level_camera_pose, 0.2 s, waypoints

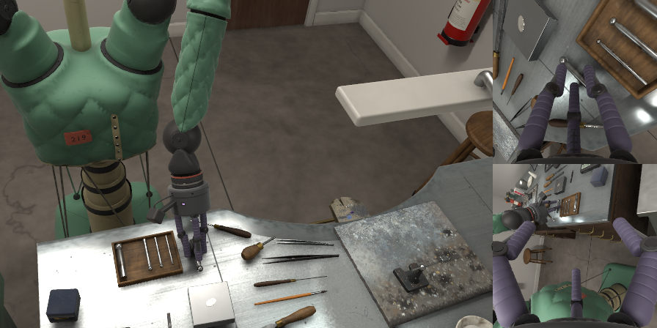R -445 643 611, 75 49 -44, -62 29 -73, 102. L -9 853 524, 18 82 -55, -95 29 11, 26. Camera 873, 8 74 67, 99 -11 0
R389661403575549456438529427102 L498713381518582445405529511026

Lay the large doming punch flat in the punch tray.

L498713381518581445405529511011
